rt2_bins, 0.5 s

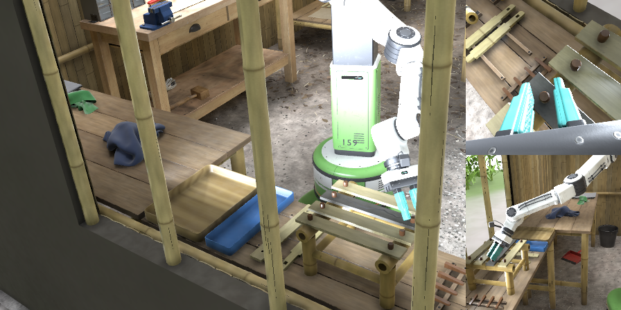R 995 343 206, 57 37 -73, 55 -84 1, 29. Camera 2348 442 1190, -79 -35 -50, -34 93 -11

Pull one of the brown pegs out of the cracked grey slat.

0 128 129 123 128 128 128 255
